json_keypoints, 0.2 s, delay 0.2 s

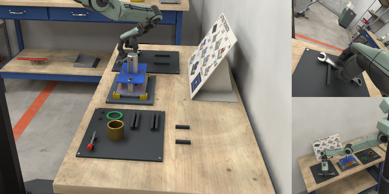R 403 521 883, -4 0 -100, -92 40 3, 28, tips 19 33 148, 31 79 150, 8 80 149, -13 48 80. Base. Camera 643 -1076 1512, -8 88 -47, 100 10 1
{"arm": {"points": [407.3, 520.7, 1002.7, 424.7, 511.1, 881.9, 381.1, 530.1, 883.5], "thumb": [19.3, 32.8, 148.4], "index": [30.8, 79.3, 149.8], "middle": [8.3, 79.6, 149.4], "ring": [-13.3, 48.4, 80.0]}, "base": [0.0, 0.0, 0.000]}

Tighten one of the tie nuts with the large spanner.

{"arm": {"points": [409.5, 519.2, 1002.5, 427.3, 510.0, 881.8, 383.4, 529.1, 883.4], "thumb": [19.3, 33.2, 148.7], "index": [30.9, 80.1, 149.9], "middle": [8.3, 79.5, 149.5], "ring": [-13.3, 48.4, 80.3]}}
